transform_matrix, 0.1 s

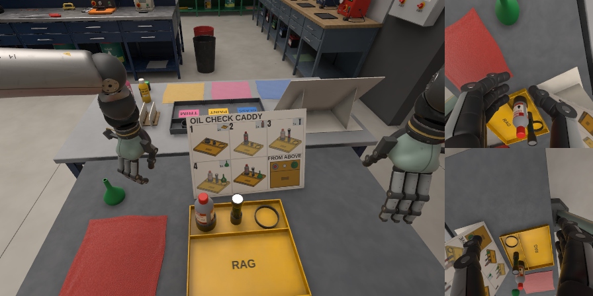R 461 -311 293, -1 0 -100, -100 0 1, 126, tips 0 -75 145, 23 74 147, 0 74 147, -23 74 147. L 530 284 191, 0 -2 -100, 93 -36 0, 33, tips 0 26 145, 23 -24 146, 0 -24 147, -23 -24 146. Base. Camera 138 9 678, 72 8 -69, 11 -99 0
right matrix: 0.002 -1.000 -0.012 0.461 -1.000 -0.002 0.000 -0.311 0.000 0.012 -1.000 0.293; gripper: 0.126; thumb: 0.000 -0.075 0.145; index: 0.023 0.074 0.147; middle: 0.000 0.074 0.147; ring: -0.023 0.074 0.147
left matrix: 0.362 0.932 -0.002 0.530 0.932 -0.362 -0.016 0.284 -0.015 0.004 -1.000 0.191; gripper: 0.033; thumb: 0.000 0.026 0.145; index: 0.023 -0.024 0.146; middle: 0.000 -0.024 0.147; ring: -0.023 -0.024 0.146
base: 0.000 0.000 0.000

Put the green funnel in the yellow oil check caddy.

right matrix: 0.002 -1.000 -0.012 0.461 -1.000 -0.002 -0.001 -0.311 0.001 0.012 -1.000 0.293
left matrix: 0.363 0.932 0.006 0.536 0.932 -0.363 -0.006 0.336 -0.004 0.008 -1.000 0.190; gripper: 0.032; middle: 0.000 -0.024 0.146; ring: -0.023 -0.023 0.147
